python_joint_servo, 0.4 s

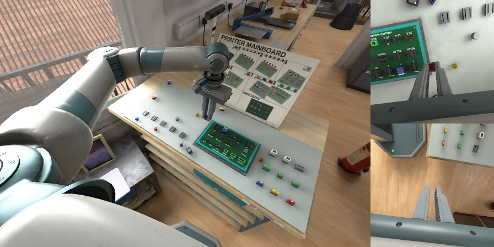R joints 109 74 -83 143 -66 101 -9, 344 -340 1087, 0 0 -100, 99 -16 0, 13. L joints 77 35 -79 109 -100 97 -120, 569 153 917, 0 1 -100, 20 98 1, 15. Torso joints 705. Base. Camera 123 33 1425, 56 28 -78, 45 -90 0
right.servo_j([1.903, 1.289, -1.447, 2.503, -1.155, 1.758, -0.154])
right.gripper.move(0.013)
left.servo_j([1.338, 0.613, -1.370, 1.896, -1.737, 1.696, -2.087])
left.gripper.move(0.015)
torso.move(0.705)
base.move(0.000, 0.000, 0.000)

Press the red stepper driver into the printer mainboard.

right.servo_j([1.904, 1.289, -1.446, 2.504, -1.154, 1.757, -0.153])
left.servo_j([1.320, 0.510, -1.387, 1.870, -1.769, 1.687, -1.982])
left.gripper.move(0.000)
